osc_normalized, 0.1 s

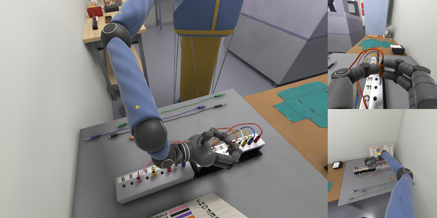R 851 129 161, -42 87 -25, 90 43 1, 5, tips 0 -16 158, 15 12 161, -15 12 161. Base. Camera 1154 -40 652, -66 -17 -73, -19 98 -5

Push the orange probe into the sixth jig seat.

[-0.021, -0.015, -0.006, 0.000, 0.000, 0.000, 1.00, 0.000, 0.000, 0.000, 0.000, 0.000, 0.000, 0.000, 0.000, 0.000, 0.000, 0.000, 0.000]
